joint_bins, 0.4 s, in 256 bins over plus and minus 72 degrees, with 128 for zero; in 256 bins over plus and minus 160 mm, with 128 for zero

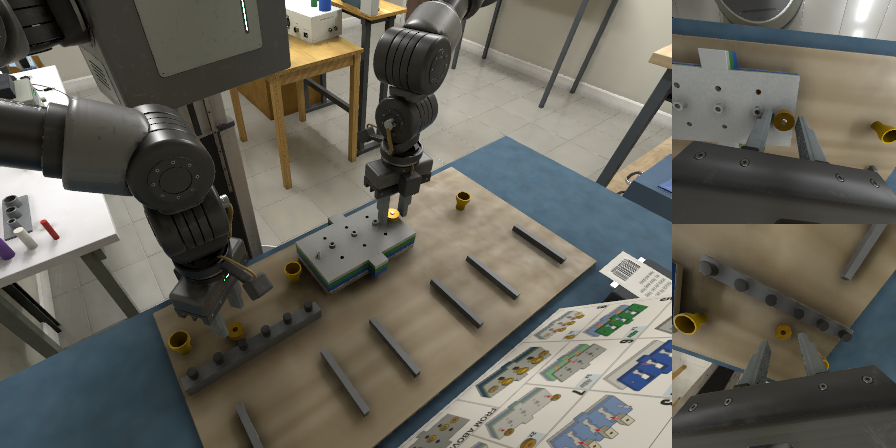R joints 102 31 -122 113 -63 0 -41, 474 -234 68, 0 0 -100, 51 -86 0, 40. L joints 96 15 -111 100 -70 2 158, 500 115 71, 0 0 -100, 29 96 0, 34. Torso joints 781. Camera 799 -312 554, -52 48 -71, 68 73 -1

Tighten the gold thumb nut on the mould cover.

128 128 128 128 128 128 128 92 133 126 120 129 136 131 62 0 127
